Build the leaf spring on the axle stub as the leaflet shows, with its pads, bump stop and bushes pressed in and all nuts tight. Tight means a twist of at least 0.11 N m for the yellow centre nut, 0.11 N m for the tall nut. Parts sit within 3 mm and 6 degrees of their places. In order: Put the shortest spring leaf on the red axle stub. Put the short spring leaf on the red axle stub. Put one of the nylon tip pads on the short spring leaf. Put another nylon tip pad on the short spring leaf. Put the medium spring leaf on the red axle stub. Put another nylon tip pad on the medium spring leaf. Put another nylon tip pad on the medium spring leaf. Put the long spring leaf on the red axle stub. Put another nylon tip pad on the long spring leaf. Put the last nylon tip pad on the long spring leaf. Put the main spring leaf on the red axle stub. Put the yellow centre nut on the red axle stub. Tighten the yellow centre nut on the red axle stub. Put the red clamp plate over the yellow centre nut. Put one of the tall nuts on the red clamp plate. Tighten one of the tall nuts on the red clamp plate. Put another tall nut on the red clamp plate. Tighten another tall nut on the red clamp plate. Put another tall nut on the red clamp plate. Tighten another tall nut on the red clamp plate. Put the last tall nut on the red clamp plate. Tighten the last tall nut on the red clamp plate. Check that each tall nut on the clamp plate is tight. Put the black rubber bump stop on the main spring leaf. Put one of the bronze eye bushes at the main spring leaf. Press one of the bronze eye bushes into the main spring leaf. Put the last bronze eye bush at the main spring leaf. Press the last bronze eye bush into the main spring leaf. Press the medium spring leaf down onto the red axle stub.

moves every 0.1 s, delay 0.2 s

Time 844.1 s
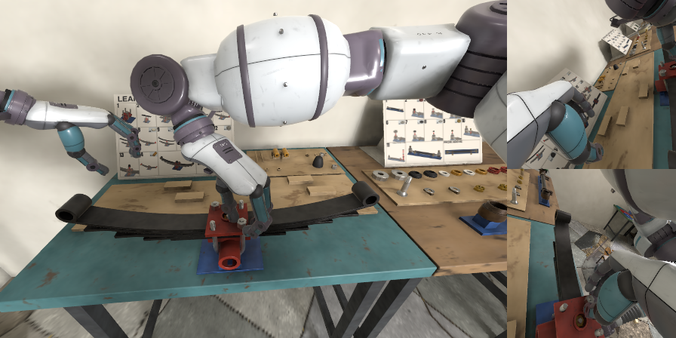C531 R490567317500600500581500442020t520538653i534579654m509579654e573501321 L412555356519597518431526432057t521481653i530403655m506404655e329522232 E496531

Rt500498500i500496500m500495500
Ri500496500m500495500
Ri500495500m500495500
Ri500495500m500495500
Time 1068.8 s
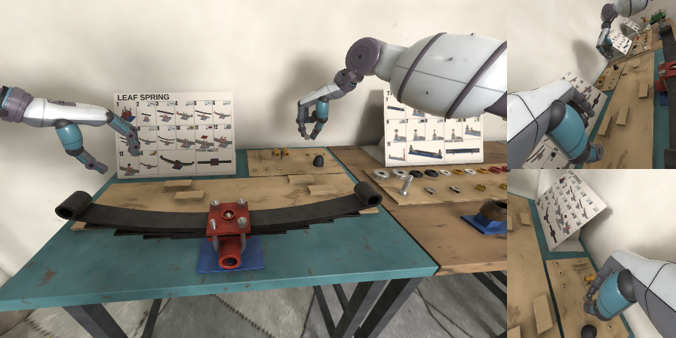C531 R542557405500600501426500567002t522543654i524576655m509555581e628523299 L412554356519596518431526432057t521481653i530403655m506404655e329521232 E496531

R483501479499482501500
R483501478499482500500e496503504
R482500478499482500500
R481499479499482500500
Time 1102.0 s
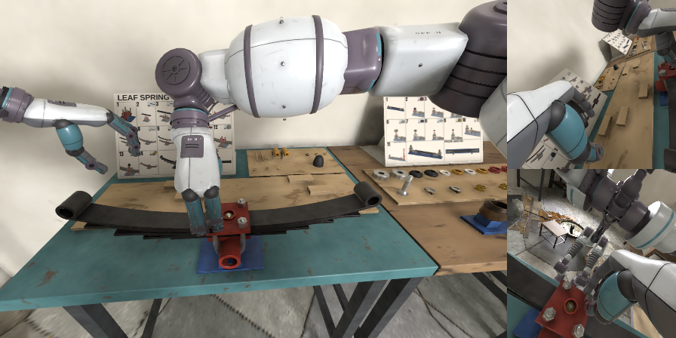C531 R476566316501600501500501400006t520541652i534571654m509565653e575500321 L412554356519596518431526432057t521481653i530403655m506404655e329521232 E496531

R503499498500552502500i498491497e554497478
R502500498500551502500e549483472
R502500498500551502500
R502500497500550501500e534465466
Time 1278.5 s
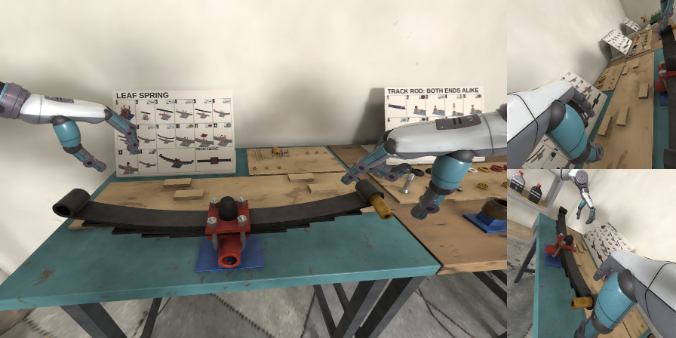C531 R554553320488597520419479554071t521495654i522620655m509554593e668536228 L412552356519597518431526432057t521481653i530403655m506404655e329521232 E496531

R499501502496516499500e498499511
R498502502496516499500 Le500501500
R499502503496516499500e497499516 Le500504500
R499503503496516499500
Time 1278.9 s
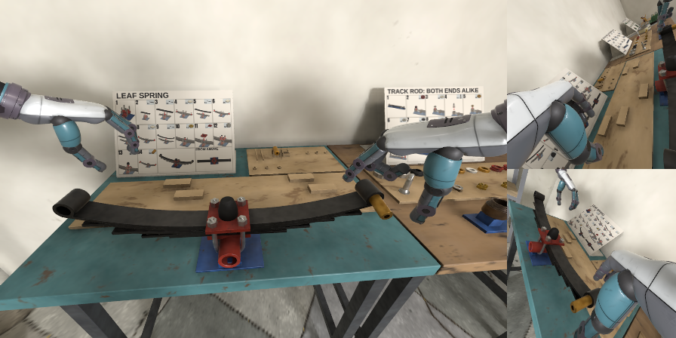C531 R554554321493598516434483573071t521495654i522620655m509554593e667537232 L412552356519597518431526432057t521481653i530403655m506404655e329521232 E496531

R499501503496517499500
R498504501495517500500
R499503502496516500500
R499503503496516499500
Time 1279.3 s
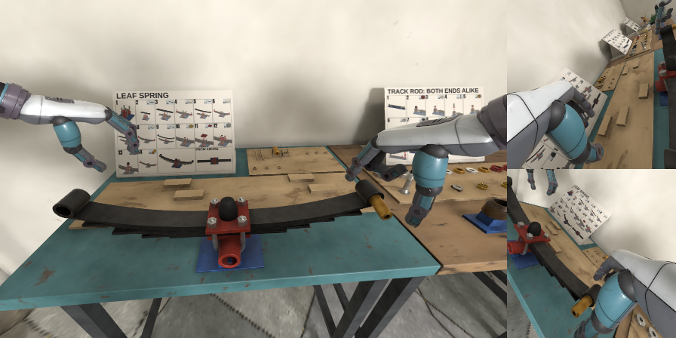C531 R554555322497599511454489588071t521495654i522620655m509554593e666536240 L412552356519597518431526432057t521481653i530403655m506404655e329521232 E496531

R499503503496516499500
R499503503495516499500
R499503502496515499500
R499503502497513499500e492496520
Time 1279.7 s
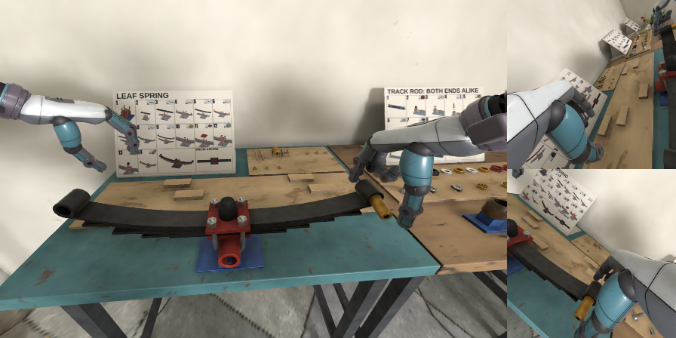C531 R554556322498600505476494597071t521495654i522620655m509554593e663537249 L412552356519597518431526432057t521481653i530403655m506404655e329521232 E496531

R500502501497508499500
hold
R500500500500501499500
hold
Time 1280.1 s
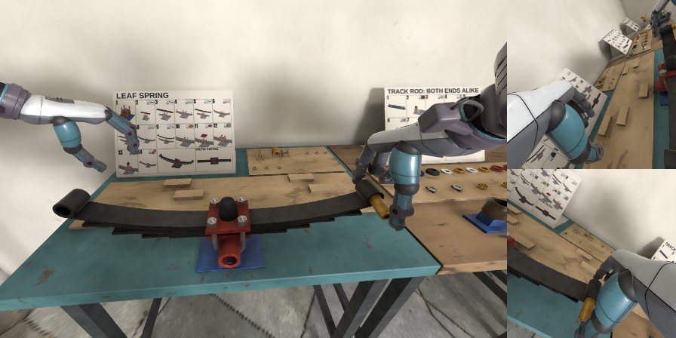C531 R554557323499600500495500600071t521495654i522620655m509554593e660536257 L412552356519597518431526432057t521481653i530403655m506404655e329521232 E496531

hold
R500502501
R499503503
R499502504
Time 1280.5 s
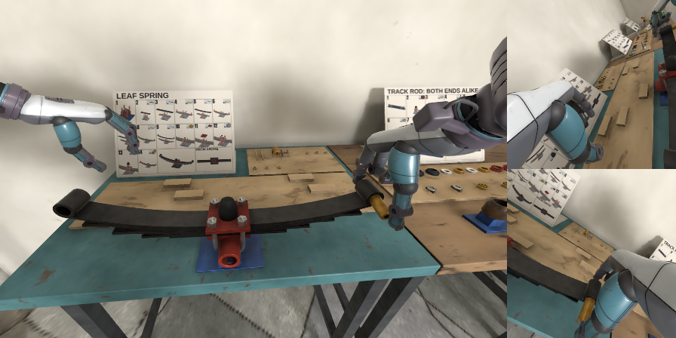C531 R554557323500600500496500600071t521495654i522620655m509554593e660536258 L412552356519597518431526432057t521481653i530403655m506404655e329521232 E496531

R498501504
R499500503
R499500503
R500500502
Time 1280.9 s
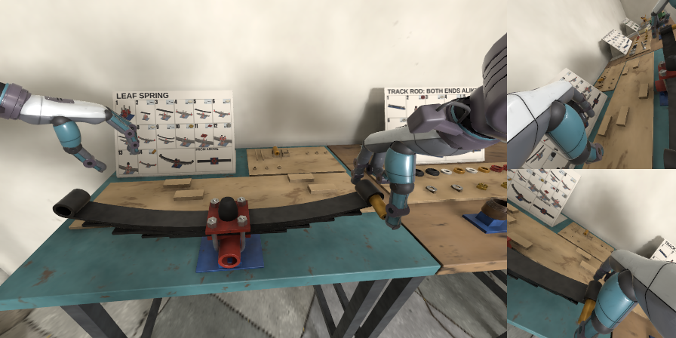C531 R553558324500600500495500600071t521495654i522620655m509554593e659536259 L412552356519597518431526432057t521481653i530403655m506404655e329521232 E496531

R501499502
hold
R501498502t501502500
R500498502
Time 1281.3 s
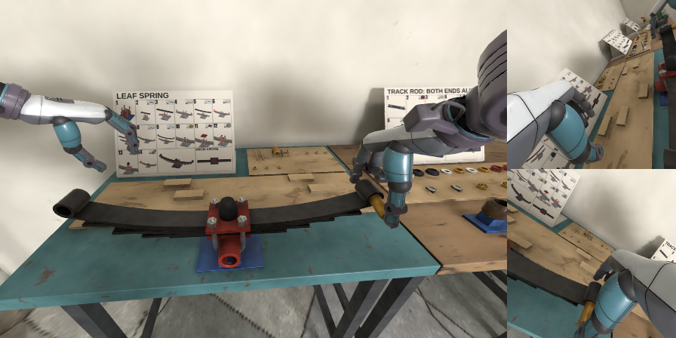C531 R553558325500600500495500600072t521494653i522620655m509554593e659536259 L412552356519597518431526432057t521481653i530403655m506404655e329521232 E496531

R499498502
R499499502t500501500
R500499503
hold
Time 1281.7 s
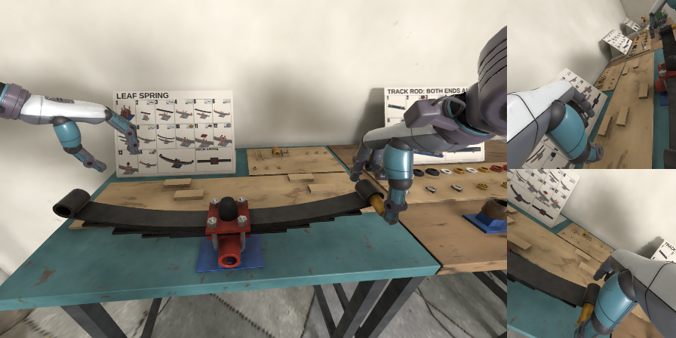C531 R553557326500600500495500600071t522496653i522620655m509554593e659536260 L412552356519597518431526432057t521481653i530403655m506404655e329521232 E496531

R500499502
hold
hold
Rt499500500
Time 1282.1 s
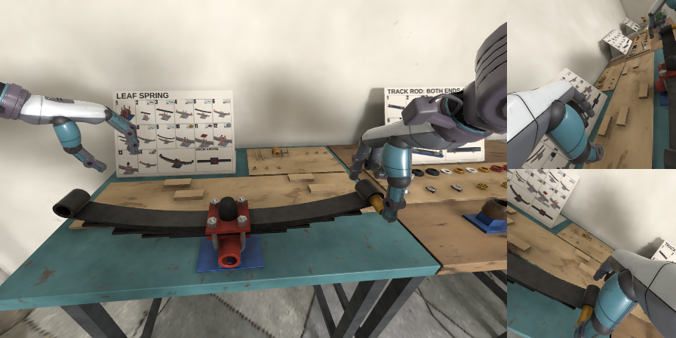C531 R553557327500600500495500600070t522496653i522620655m509554593e658536260 L412552356519597518431526432057t521481653i530403655m506404655e329521232 E496531

hold
Rt500502500i500500499
Rt500506500i500497499
Rt500509500i500494499
Rt500499500i500491500
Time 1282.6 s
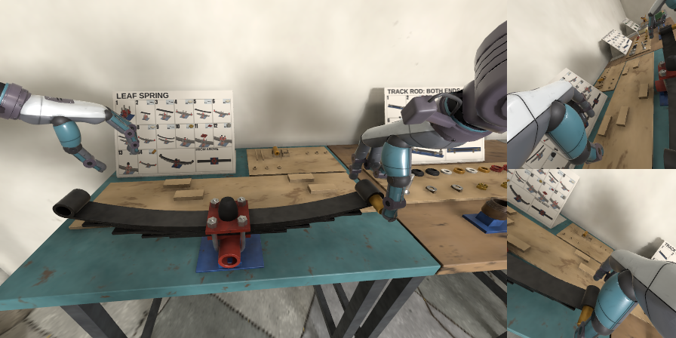C531 R553557327500600500495500600070t521496653i522620655m509554593e658536261 L412552356519597518431526432057t521481653i530403655m506404655e329521232 E496531

Rt500497500i500490500
hold
Ri499494500
Rt500509501i500493501m500500499
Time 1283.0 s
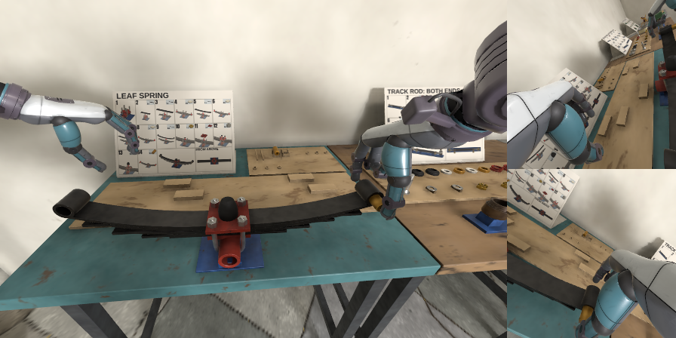C531 R553557327500600500495500600062t521499653i522610654m509554593e658536261 L412552356519597518431526432057t521481653i530403655m506404655e329521232 E496531

Rt500501500i500498500m499500500
Rt500503500m500500501
Rt500504500m500500501
Rt500509500
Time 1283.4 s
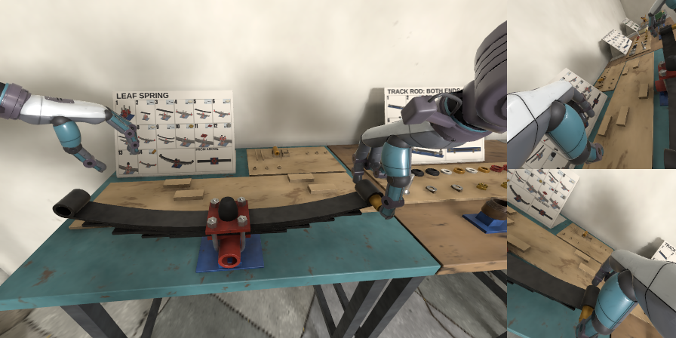C531 R553557327500600500495500600055t521503654i521603655m508554592e658536261 L412552356519597518431526432057t521481653i530403655m506404655e329521232 E496531

Rt500504500i500494500m500500499
Rt501515500i502483499m500500496
Rt502525498i503473497
Rt500502499i499507500m500500501
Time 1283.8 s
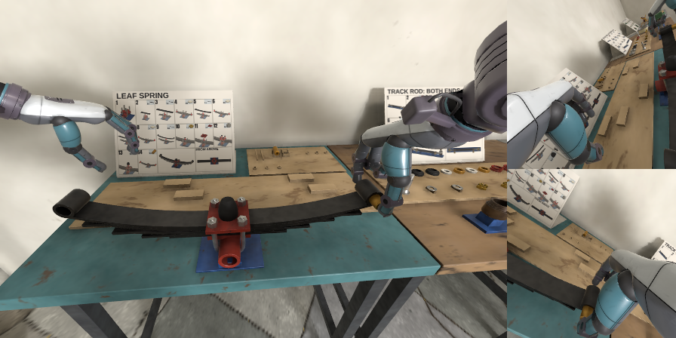C531 R553557327500600500495500600050t521508654i521603654m508554593e658536261 L412552356519597518431526432057t521481653i530403655m506404655e329521232 E496531

hold
R500501500t499490500i498518501
Ri500506500
Rt500499500i500501500
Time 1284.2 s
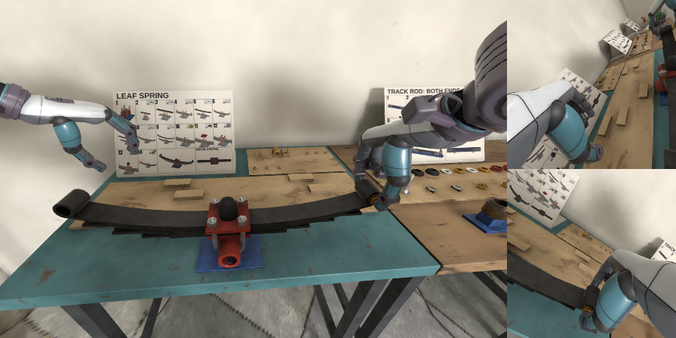C531 R553557327500600500495500600040t522516653i522599655m509554592e658536261 L412552356519597518431526432057t521481653i530403655m506404655e329521232 E496531

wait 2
Rt500505500i500496500
Rt500506500i500495500
Rt500506500i500495500
Rt500505500i500495500
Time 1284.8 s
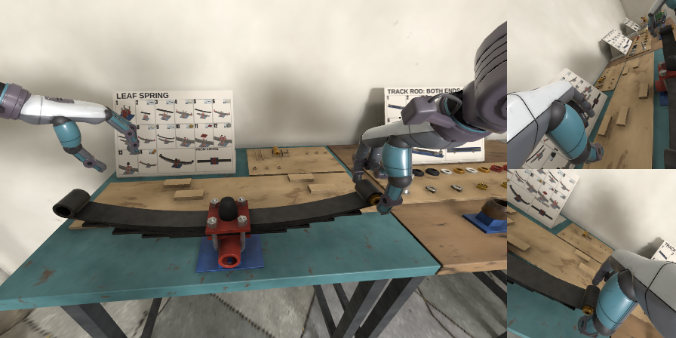C531 R553557327500600500495500600046t521513653i521604655m509554593e658536261 L412552356519597518431526432057t521481653i530403655m506404655e329521232 E496531

hold
Rt501511499i502488499m500500497
Rt500501500i500499500m500500501
Rt500498500m500500501
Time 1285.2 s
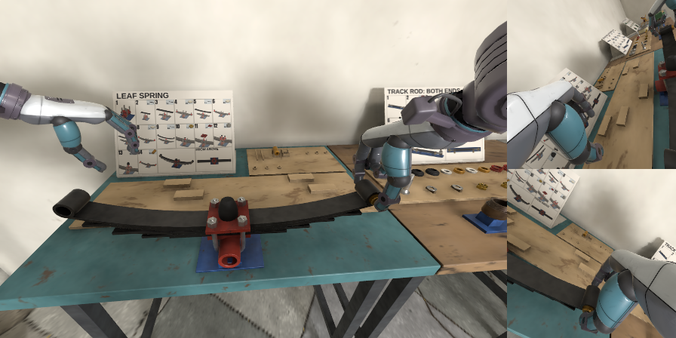C531 R553557327500600500495500600036t521519653i521597655m509554593e658536261 L412552356519597518431526432057t521481653i530403655m506404655e329521232 E496531

hold
hold
R500500501
R500500502
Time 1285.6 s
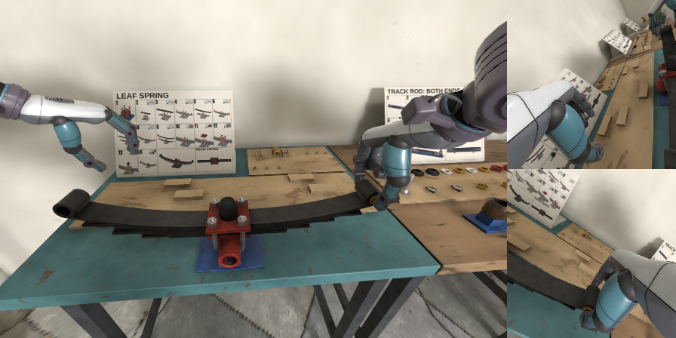C531 R553557327500600500495500600035t522520653i521596655m509554593e658536260 L412552356519597518431526432057t521481653i530403655m506404655e329521232 E496531

R500500503
hold
R500500502
hold
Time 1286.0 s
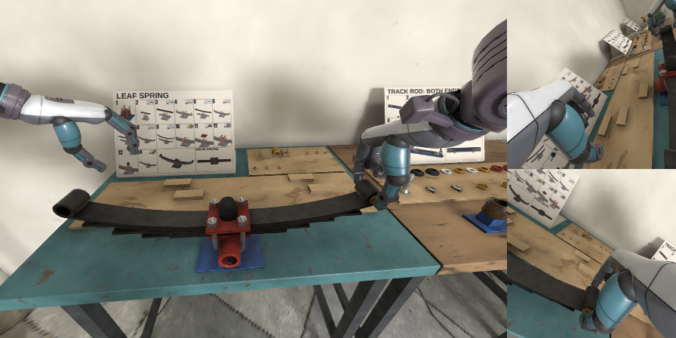C531 R554557328500600500495500600035t522519653i521596655m509554593e658536261 L412552356519597518431526432057t521481653i530403655m506404655e329521232 E496531

R500500502
hold
R499500501t500501500
hold
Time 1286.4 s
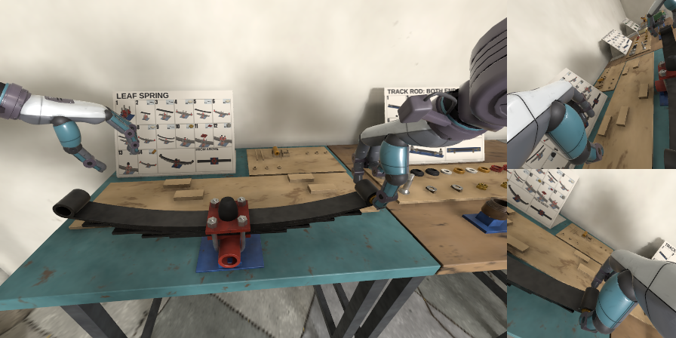C531 R554557329500600500495500600035t522519653i521596655m509554593e658536261 L412552356519597518431526432057t521481653i530403655m506404655e329521232 E496531

Rt500501501
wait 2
R500500499
hold
R501500498
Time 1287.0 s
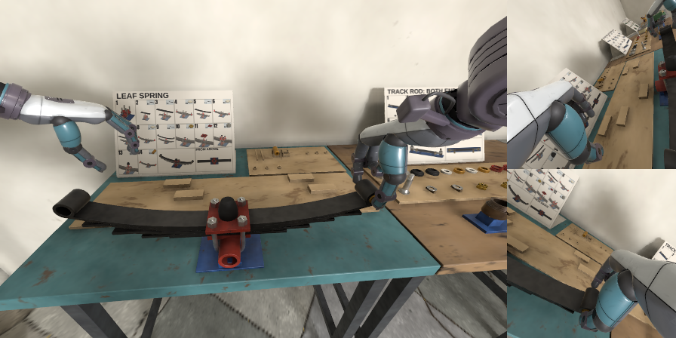C531 R553557329500600500495500600035t522520654i521596655m509554593e658536262 L412552356519597518431526432057t521481653i530403655m506404655e329521232 E496531

R501501497t500500499
R501501496
R500500497
hold
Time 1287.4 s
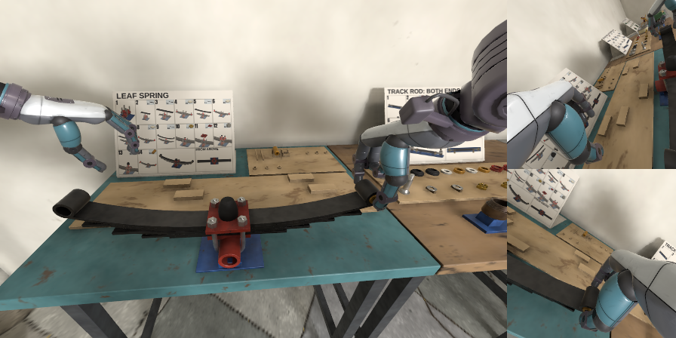C531 R554557328500600500495500600034t522520653i521596655m509554593e658536261 L412552356519597518431526432057t521481653i530403655m506404655e329521232 E496531

hold
R500500500
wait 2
R501500499
R501499498
hold
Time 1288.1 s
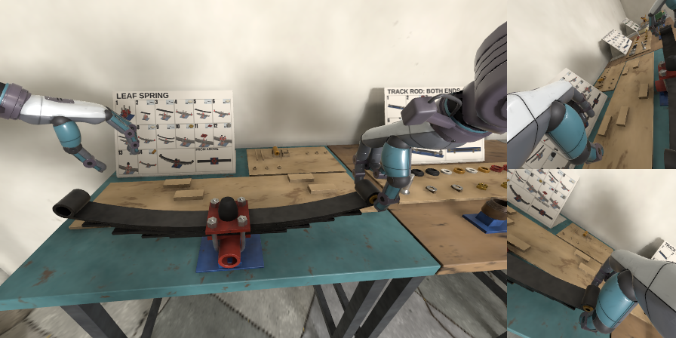C531 R553557327500600500495500600035t522520653i521596655m509554593e658536261 L412552356519597518431526432057t521481653i530403655m506404655e329521232 E496531

R500500498
hold
R500500499
R500499499
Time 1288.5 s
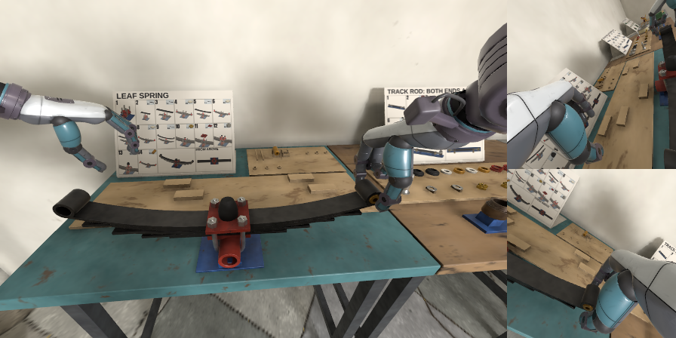C531 R554557326500600500495500600035t522520653i521597655m509554593e659536260 L412552356519597518431526432057t521481653i530403655m506404655e329521232 E496531

hold
Ri500499500
hold
hold
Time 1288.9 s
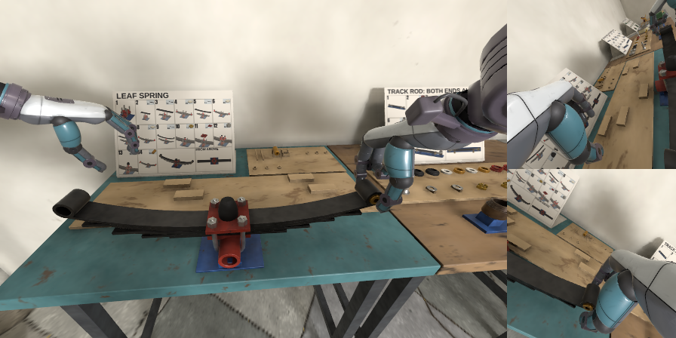C531 R554556326500600500495500600035t522520653i521596655m509554593e659536260 L412552356519597518431526432057t521481653i530403655m506404655e329521232 E496531

R500500499
hold
R501500498
hold
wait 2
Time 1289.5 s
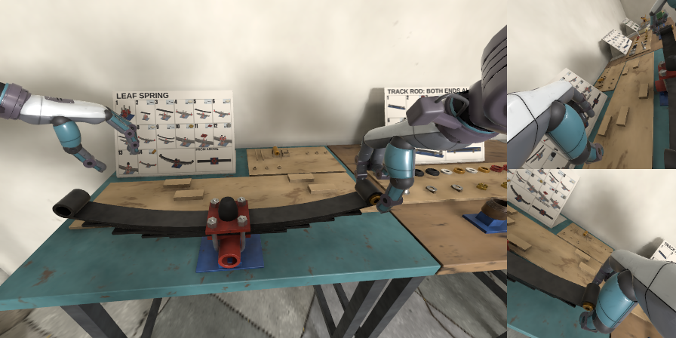C531 R554556326500600500495500600035t522520653i521596655m509554593e659536259 L412552356519597518431526432057t521481653i530403655m506404655e329521232 E496531

R500500499
R500500498
R500500498
R500501498
R500501498
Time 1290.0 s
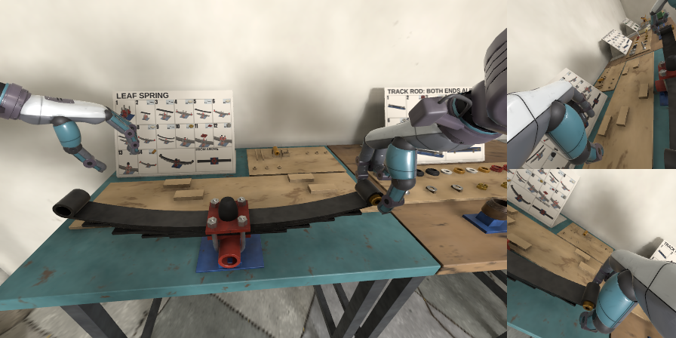C531 R554556325500600500495500600035t522520653i521596655m509554593e659536259 L412552356519597518431526432057t521481653i530403655m506404655e329521232 E496531

hold
R499500499
hold
hold
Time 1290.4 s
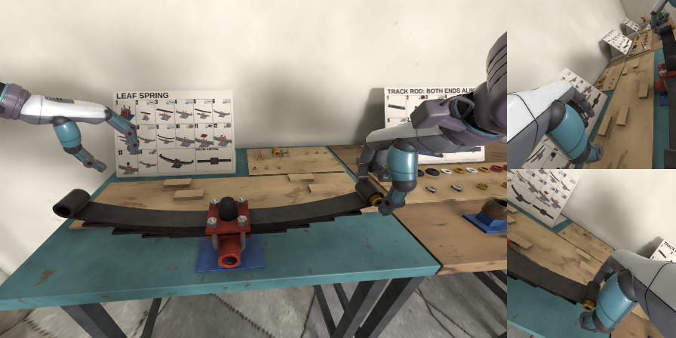C531 R554557324500600500495500600035t522520653i522596655m509554593e659536259 L412552356519597518431526432057t521481653i530403655m506404655e329521232 E496531

hold
R500500501
R500500503
R500499504
R500499504
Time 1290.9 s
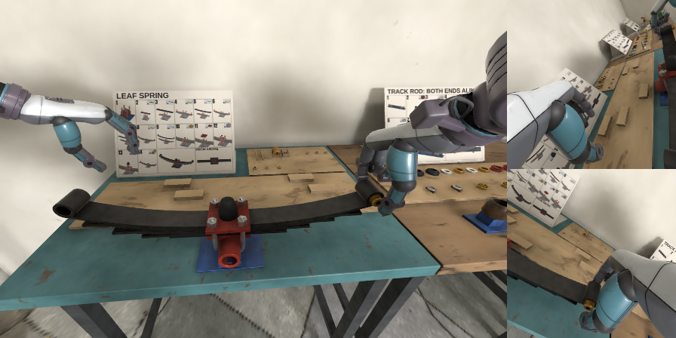C531 R554557324500600500495500600035t522520653i522597655m509554593e659536259 L412552356519597518431526432057t521481653i530403655m506404655e329521232 E496531

R500500503
R500500503
hold
hold
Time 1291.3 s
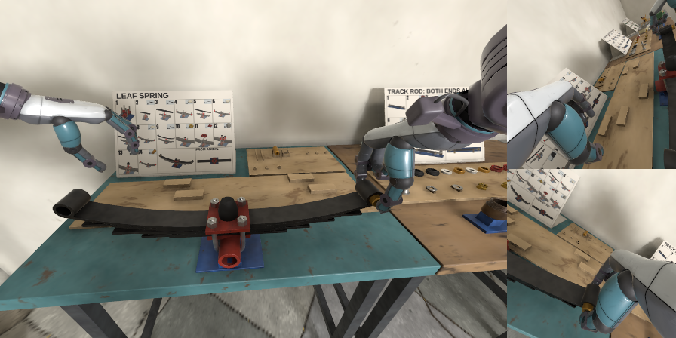C531 R554557326500600500495500600034t522520653i521596655m509554593e659536260 L412552356519597518431526432057t521481653i530403655m506404655e329521232 E496531

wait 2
R500501501
hold
R500501501
hold
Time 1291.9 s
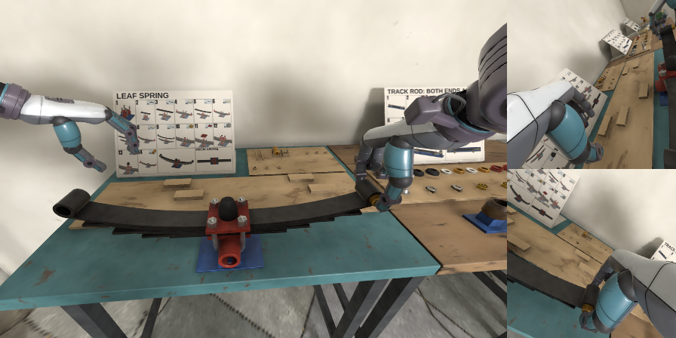C531 R554557326500600500495500600035t522520653i521596655m509554593e659537260 L412552356519597518431526432057t521481653i530403655m506404655e329521232 E496531

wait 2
R500500501
hold
R500500502
hold
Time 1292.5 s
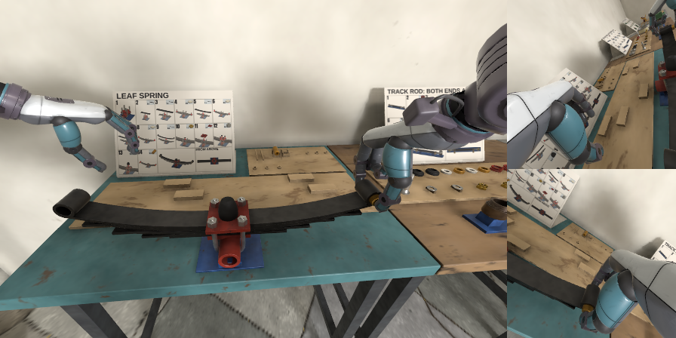C531 R554557327500600500495500600035t522520653i521596655m509554593e658537260 L412552356519597518431526432057t521481653i530403655m506404655e329521232 E496531

hold
Rt500500501
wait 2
R500500501
R500499502
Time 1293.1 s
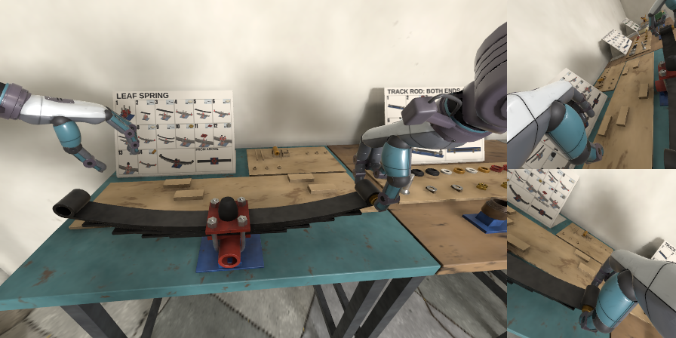C531 R554557327500600500495500600035t521519654i521596655m509554593e658537260 L412552356519597518431526432057t521481653i530403655m506404655e329521232 E496531

Rt500500499
hold
R500500501
hold
